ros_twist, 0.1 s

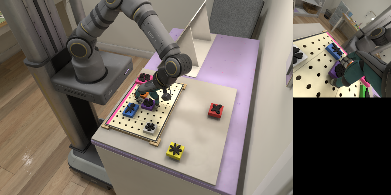R 391 -99 41, 0 0 -100, -100 -1 0, 52, tips 12 6 104, 17 71 105, 3 71 105. Camera 645 -577 608, -34 62 -70, 91 41 -7

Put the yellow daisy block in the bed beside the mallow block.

twist: {linear: {x: 0.071, y: -0.055, z: 0.091}, angular: {x: 0.00, y: 0.00, z: 0.61}}
gripper: {position: 0.053}
thumb: {thumb_x: 0.000, thumb_y: 0.000, thumb_z: 0.000}
index: {index_x: 0.000, index_y: 0.000, index_z: 0.000}
middle: {middle_x: 0.000, middle_y: 0.000, middle_z: 0.000}
